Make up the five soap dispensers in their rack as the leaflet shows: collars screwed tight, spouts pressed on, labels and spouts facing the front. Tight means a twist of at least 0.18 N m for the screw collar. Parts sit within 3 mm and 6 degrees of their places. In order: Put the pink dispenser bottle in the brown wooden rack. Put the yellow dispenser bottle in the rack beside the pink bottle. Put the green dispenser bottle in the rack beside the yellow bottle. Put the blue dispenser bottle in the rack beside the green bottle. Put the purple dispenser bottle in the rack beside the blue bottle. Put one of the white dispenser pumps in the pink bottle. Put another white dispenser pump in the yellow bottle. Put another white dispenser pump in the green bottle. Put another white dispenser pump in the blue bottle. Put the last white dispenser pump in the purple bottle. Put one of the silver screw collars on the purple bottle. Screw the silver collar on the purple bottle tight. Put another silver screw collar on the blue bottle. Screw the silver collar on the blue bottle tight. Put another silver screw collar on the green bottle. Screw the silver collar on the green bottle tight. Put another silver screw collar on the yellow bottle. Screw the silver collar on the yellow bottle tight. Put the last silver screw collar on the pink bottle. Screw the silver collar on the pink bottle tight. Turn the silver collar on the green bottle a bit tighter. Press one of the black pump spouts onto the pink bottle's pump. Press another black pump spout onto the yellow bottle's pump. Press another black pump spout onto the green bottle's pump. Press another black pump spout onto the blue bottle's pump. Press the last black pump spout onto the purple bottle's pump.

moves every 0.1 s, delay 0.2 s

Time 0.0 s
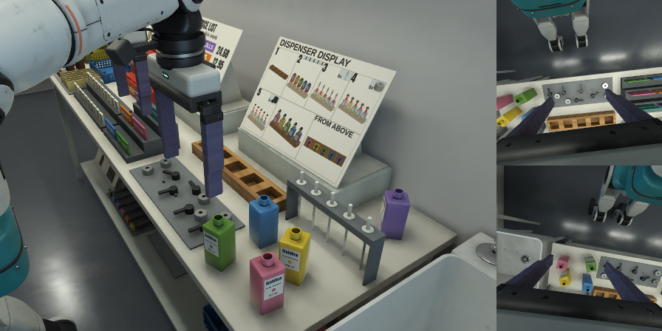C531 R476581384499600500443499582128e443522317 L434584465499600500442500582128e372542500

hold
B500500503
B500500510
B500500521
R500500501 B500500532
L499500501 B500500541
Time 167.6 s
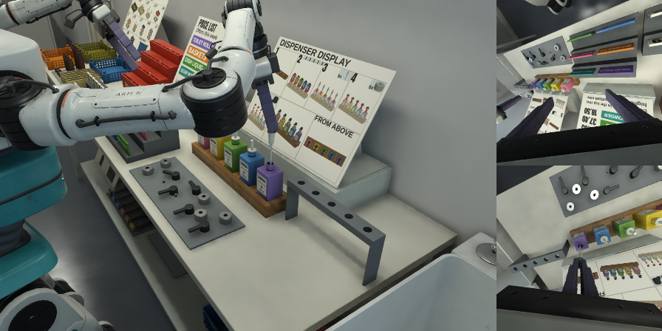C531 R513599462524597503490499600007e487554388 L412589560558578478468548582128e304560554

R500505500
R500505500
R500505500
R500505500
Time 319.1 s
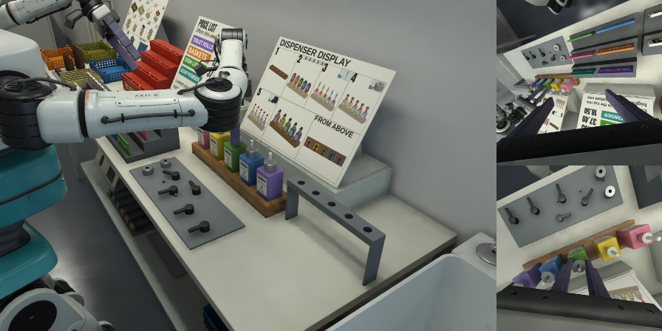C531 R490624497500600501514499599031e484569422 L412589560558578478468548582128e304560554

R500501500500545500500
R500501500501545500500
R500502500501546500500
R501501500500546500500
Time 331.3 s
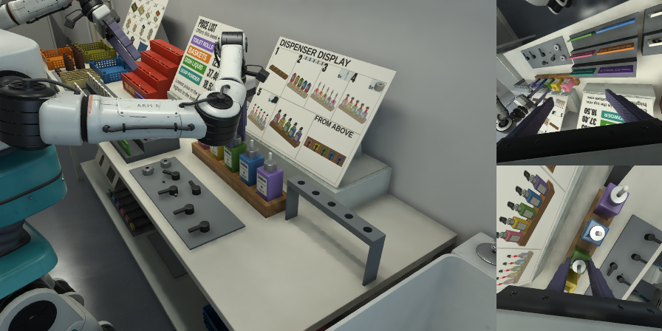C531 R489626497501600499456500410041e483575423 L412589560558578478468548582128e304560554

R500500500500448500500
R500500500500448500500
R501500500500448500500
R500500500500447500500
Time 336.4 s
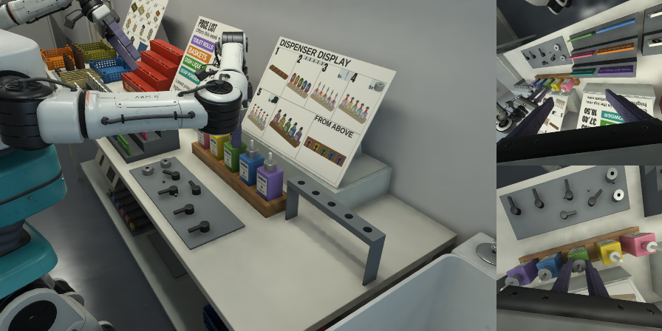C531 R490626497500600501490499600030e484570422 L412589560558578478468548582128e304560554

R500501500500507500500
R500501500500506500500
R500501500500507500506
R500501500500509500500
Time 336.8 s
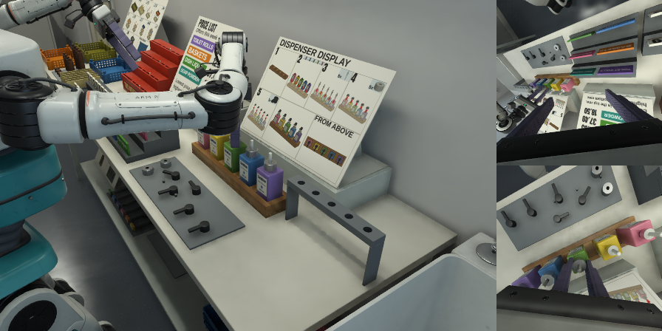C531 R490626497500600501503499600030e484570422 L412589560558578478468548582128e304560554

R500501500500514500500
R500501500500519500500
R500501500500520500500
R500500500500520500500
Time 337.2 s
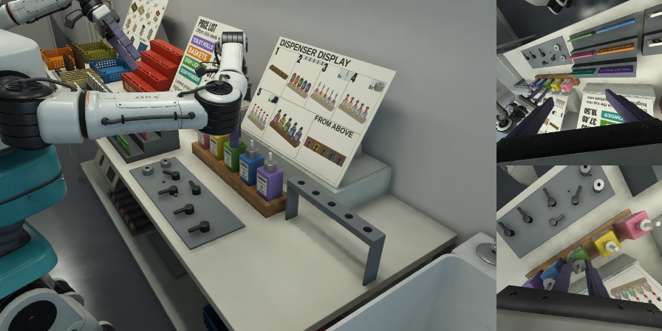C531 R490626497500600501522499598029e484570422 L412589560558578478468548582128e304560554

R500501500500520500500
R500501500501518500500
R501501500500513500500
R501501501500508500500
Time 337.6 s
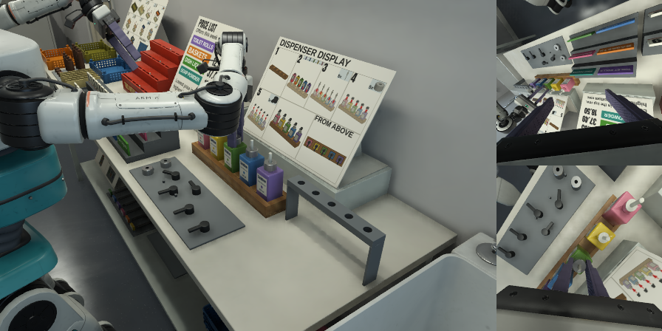C531 R490626496500600501550499587030e484570422 L412589560558578478468548582128e304560554

R500500501500507500500
R500501500501507500500
R500500500500497500500
hold
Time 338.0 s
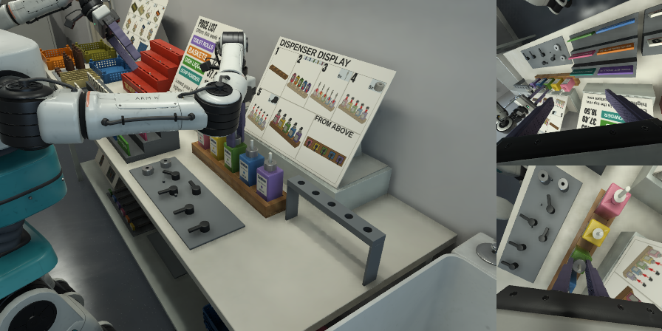C531 R490626496500600501562500579029e484571422 L412589560558578478468548582128e304560554

hold
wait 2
R500500500500500500490
R500500500500501500500
R500500500500503500500
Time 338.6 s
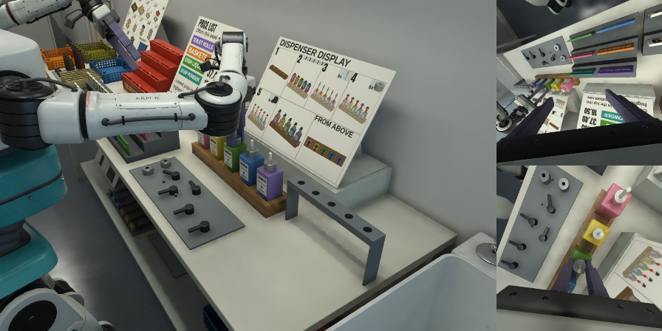C531 R490626496500600500559500581029e484570423 L412589560558578478468548582128e304560554

R501500500500505500500
R501500500500505500500
R500500500500505500500
R500500500500506500500
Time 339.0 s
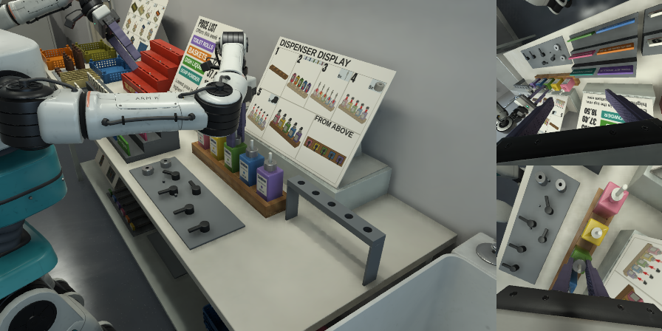C531 R490626496500600500563500577029e484570423 L412589560558578478468548582128e304560554

R500500500500506500500
R500500500500507500500
R500500500500498500500
hold
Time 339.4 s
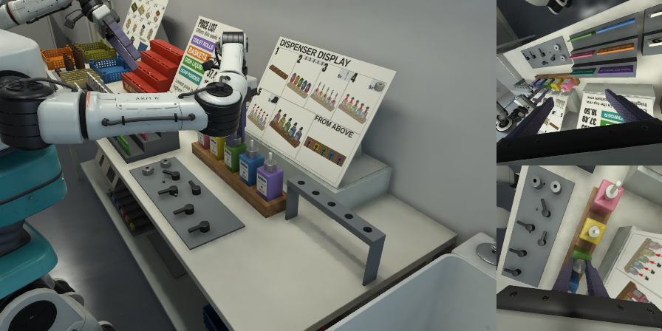C531 R490626496500600501569500572029e484571422 L412589560558578478468548582128e304560554

hold
hold
hold
R500500500500500500517
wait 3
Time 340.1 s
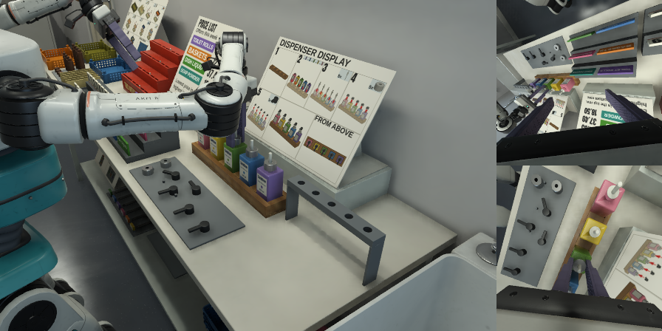C531 R490626496500600501566500575029e484571422 L412589560558578478468548582128e304560554

hold
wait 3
R500493500
R500485500
R500475500
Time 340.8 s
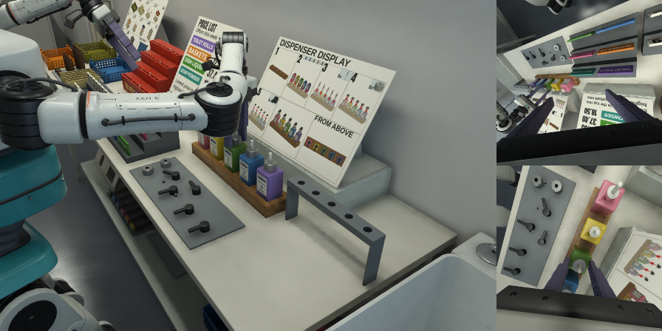C531 R490626496500600500566500575046e484570422 L412589560558578478468548582128e304560554

R497469500500499500500
R484475501500494500500
R471486501500489500500e500487502 Le501500500
R464496502500486500500e500490502
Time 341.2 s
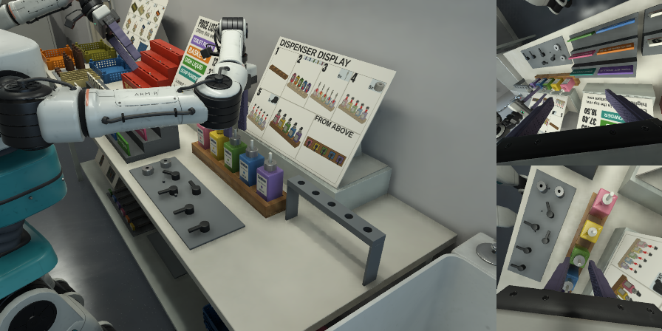C531 R487614497500600501563499577046e484565424 L412589560558578478468548582128e304560554

R462501502500485500500
R461506504499485501500
R461510506499485501500
R463515509500484501500
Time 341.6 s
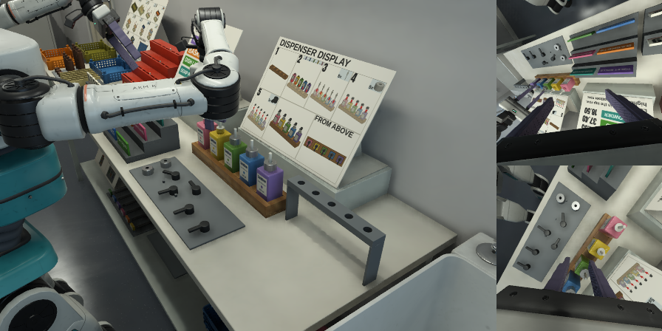C531 R473613497501600501547499588046e483563426 L412589559558578478468548582128e303560554

R466518511500484500500
R468520513500485500500
R469522514500486501500
R470522513500486501500
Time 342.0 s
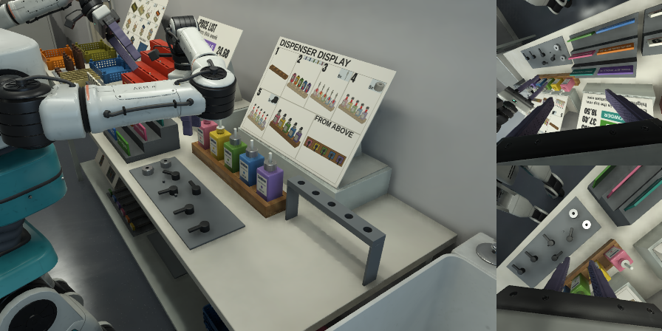C531 R455621503500600500522500598046e480567433 L412589560558578478467548582128e303560554

R470521513501485500500
R471523513501485500500
R473524512500486500500
R482528507500488500500
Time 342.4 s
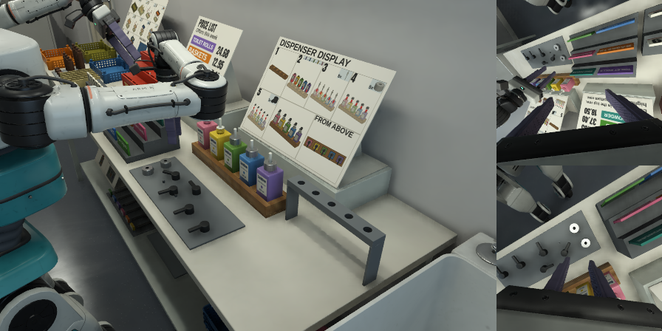C531 R443630508500600501502499600046e475572442 L412589560558578478467548582128e303560554

R492529503501490500500
R497523501501493501500
R499514500500496501500
R500507500500498500500
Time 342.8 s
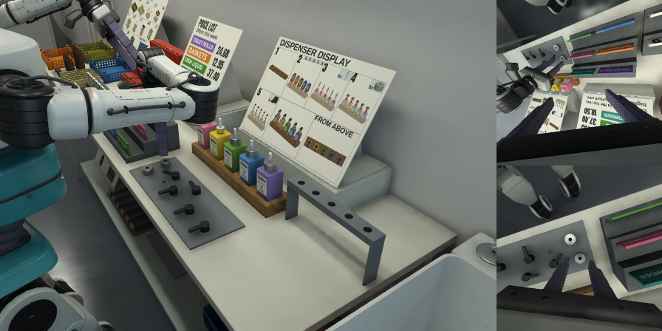C531 R436642511500600500484500599046e472577445 L412589560558578478468548582128e303560554

hold
hold
hold
R500502500
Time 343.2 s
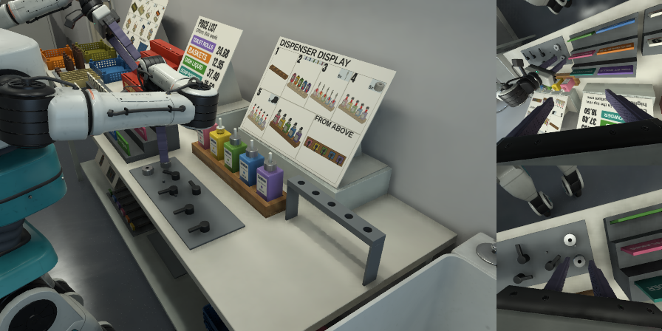C531 R436645511499600500481499598046e472578445 L412589560558578478468548582128e303560554

R501505500
R501506500
R500505500
R500505501500500500503
R500506501
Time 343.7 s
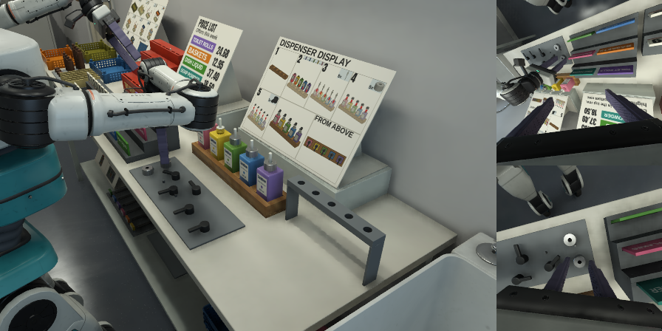C531 R437647511499600501481499598046e472579444 L412589560558578478468548582128e303560554

R500506500
R501506500500501500495
R501506500
R500505500
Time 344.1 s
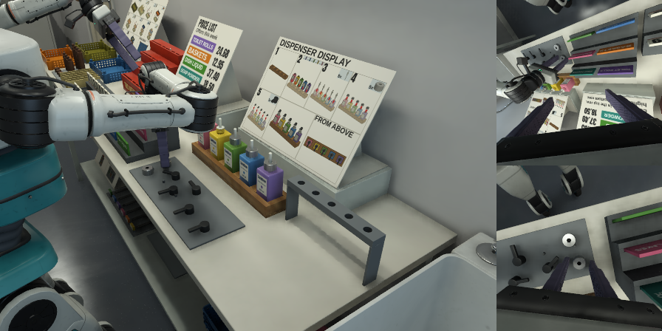C531 R437649511499600500482499598049e471580444 L412589560558578478468548582128e303560554

R500505500500500500505
R500505501
hold
R500501500
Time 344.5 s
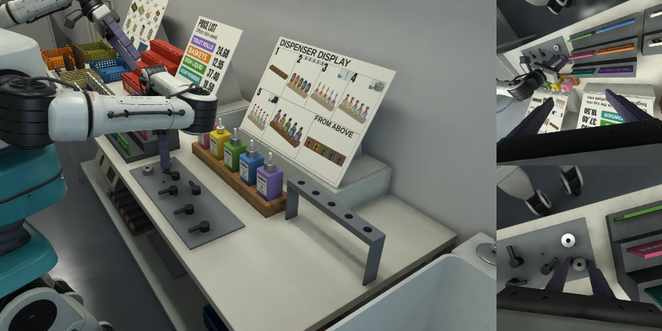C531 R437652511499600500482499598044e471581444 L412589560558578478468548582128e303560554

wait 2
R500500500500500500460
R500500500500500500460
R500500500500500500460
R500499500500500500461
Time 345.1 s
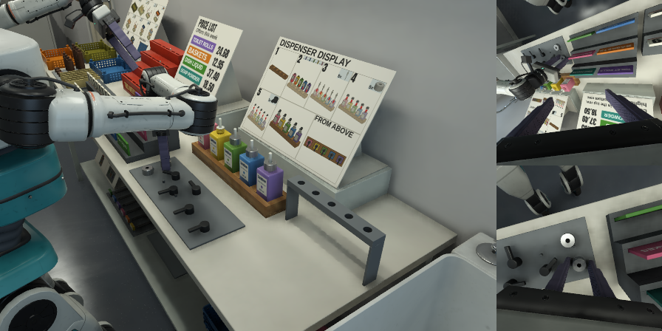C531 R437652511499600500482499598044e471581444 L412589560558578478468548582128e303560554

hold
R500500500
hold
hold
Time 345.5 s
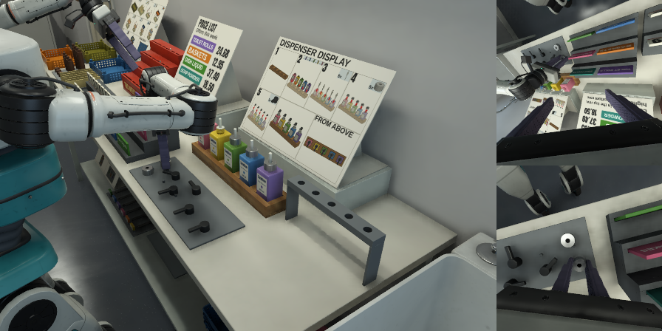C531 R437652511499600500482499598030e471581444 L412589560558578478468548582128e303560554

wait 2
R500493500
R500485500
R501477500500499500500
R504472499500497500500
R511470498500492500500
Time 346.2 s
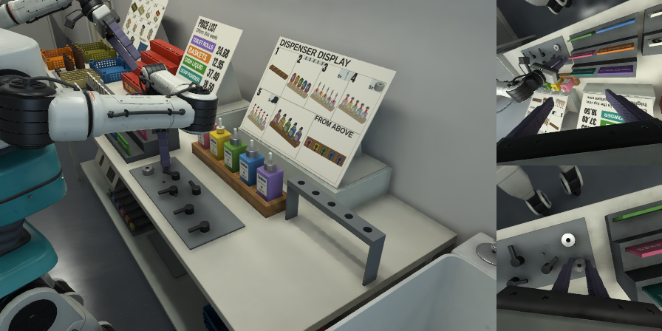C531 R437648511499600501482499598030e472578444 L412589560558578478468548582128e303560554

R517472497500487500500
R520475495500485500500
R521476495500484500500
R522477495499483500500
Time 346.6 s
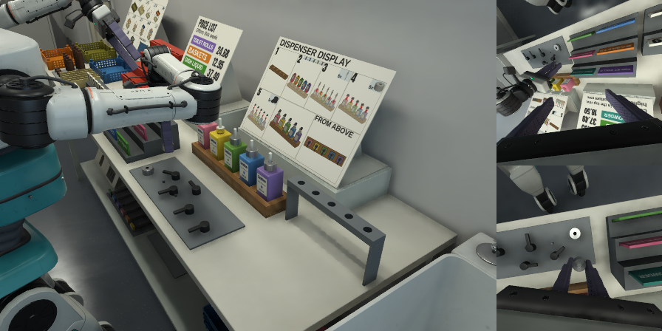C531 R442635510499600501468499595030e475572441 L412589560558578478468548582128e303560554

R522478496499483499500
R523477496500484499500
R523477496500484500500
R522478495500484500500
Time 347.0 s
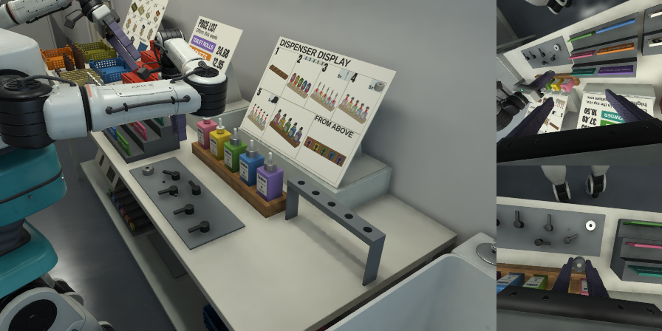C531 R453623508500600501442499581030e478566437 L412589560558578478468548582128e303560554

R522478497500483500500
R523479499500483500500
R524482502500484499500
R526488508500484499500
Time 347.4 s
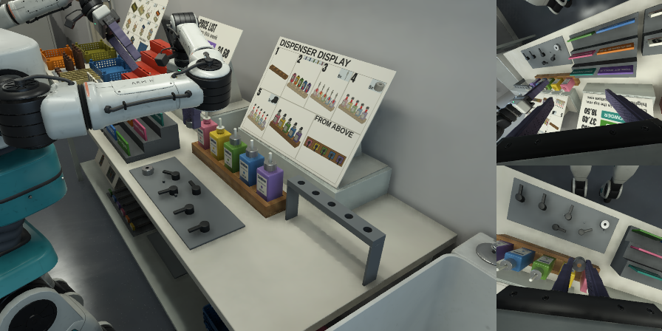C531 R463613507499600501423498564030e480561434 L412589560558578478468548582128e303560554

R527492513500484499500
R526498515500485499500
R523502515500487499500
R514506510500491499500
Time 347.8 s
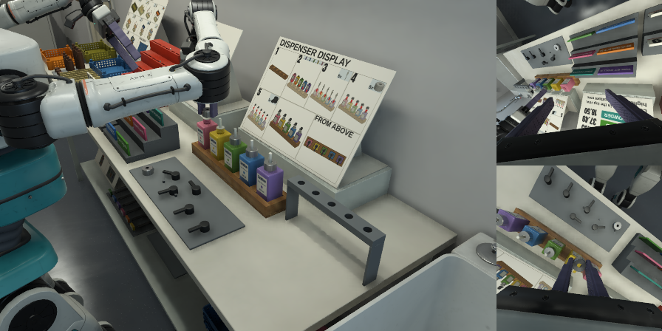C531 R475610512499600500410499544030e478558437 L412589560558578478467548582128e303560554

R505509504501495499500
R501507501501497499500
R500502499500499500500
hold
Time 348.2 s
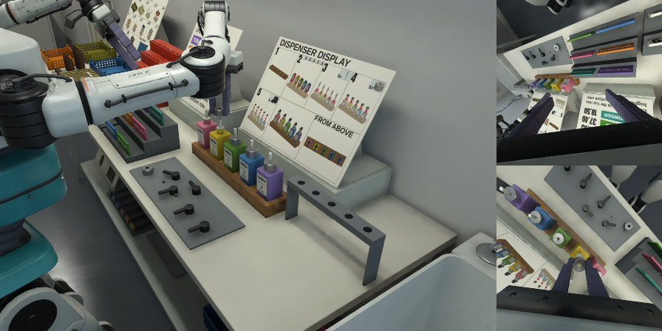C531 R478613514500600500406500534030e477559439 L412589560558578478468548582128e303560554

R500500500
hold
R500502501
R500504501
R500505501
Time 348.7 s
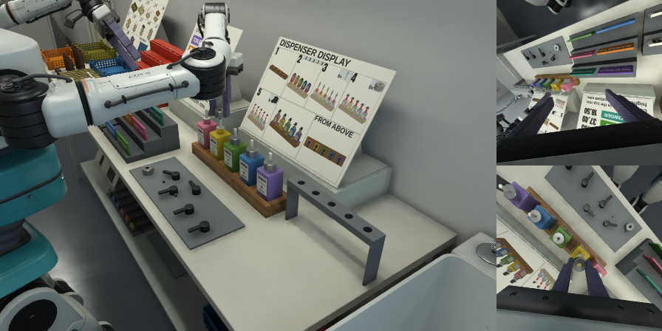C531 R478613514499600500406499535030e477559440 L412589560558578478468548582128e303560554

R500505501
R500505500
R500505500
R500504500
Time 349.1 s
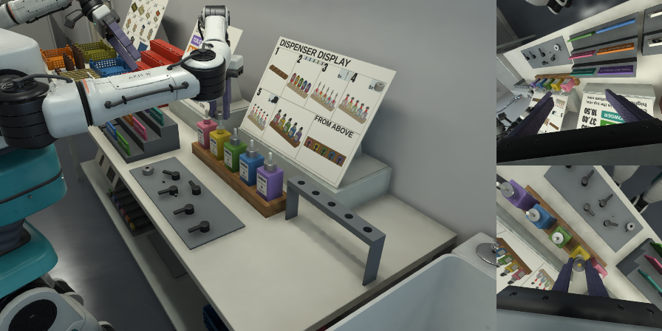C531 R478615515499600500406500535030e477560440 L412589560558578478468548582128e303560554

R500504500
R500505500
R500505500
R500504500
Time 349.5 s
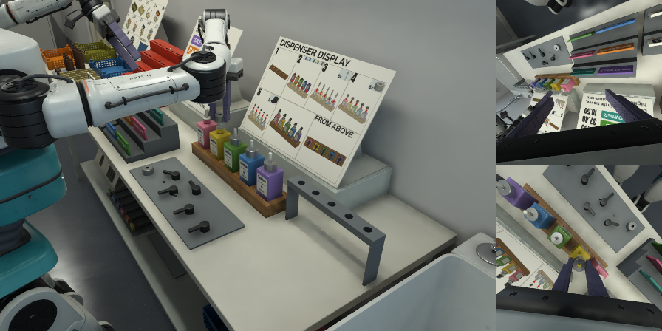C531 R478617515500600500406500534030e477561439 L412589560558578478468548582128e303560554

R500503500
R500502500
R500502500
R500502499
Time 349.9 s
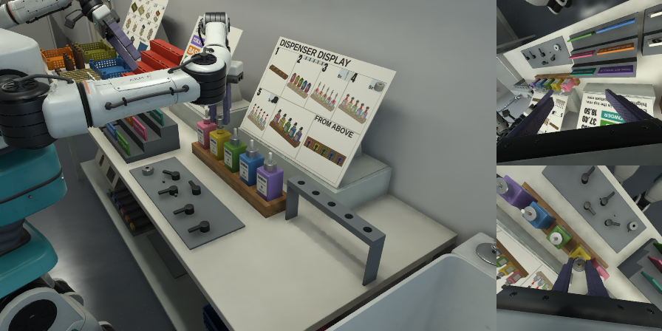C531 R478619515499600500406499535030e477562439 L412589560558578478468548582128e303560554

R500502500
R500503500
R500503500
R500503500
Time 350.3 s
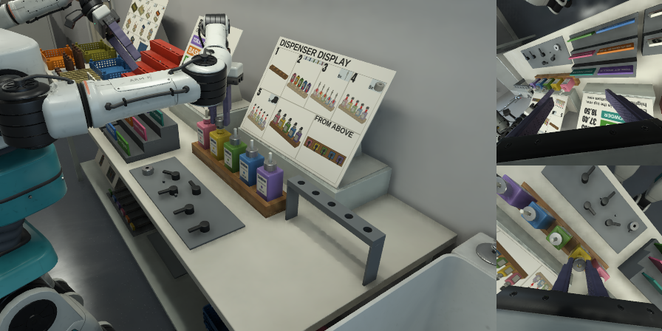C531 R478619514499600500406499535030e477563439 L412589560558578478468548582128e303560554

R500503500
R500503500
R500502500
hold
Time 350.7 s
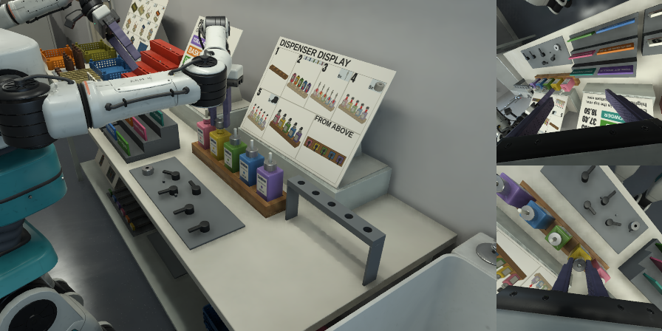C531 R478621514499600500406499535030e477563439 L412589560558578478468548582128e303560554

R500501500
R500502500
R500502500
R500502500
